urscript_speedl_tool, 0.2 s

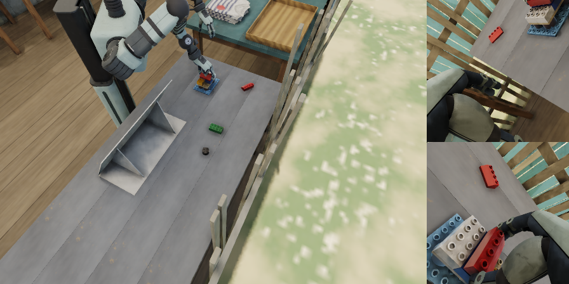R -31 875 941, 0 100 0, 89 0 -46, 58, tips 12 6 105, 20 78 107, 6 76 105, -8 36 47. L -35 819 1217, 0 100 0, -74 0 67, 78, tips 13 6 104, 20 -84 106, 5 -85 105, -8 -34 55. Base. Camera 945, 1 86 52, 100 -1 0

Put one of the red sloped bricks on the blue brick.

speedl(in_tool([0.000, 0.002, -0.004, 0.00, 0.00, 0.02]), a=5) # right
rq_move(119) # right
set_thumb([0.000, 0.000, 0.000]) # right
set_index([0.000, 0.000, 0.000]) # right
set_middle([0.000, 0.000, 0.000]) # right
set_ring([0.000, 0.000, 0.000]) # right
speedl(in_tool([0.000, 0.000, 0.000, 0.00, 0.00, 0.00]), a=5) # left
rq_move(5) # left
set_thumb([0.000, 0.000, 0.000]) # left
set_index([0.000, 0.000, 0.000]) # left
set_middle([0.000, 0.000, 0.000]) # left
set_ring([0.000, 0.000, 0.000]) # left
set_base([0.000, 0.000, 0.00])
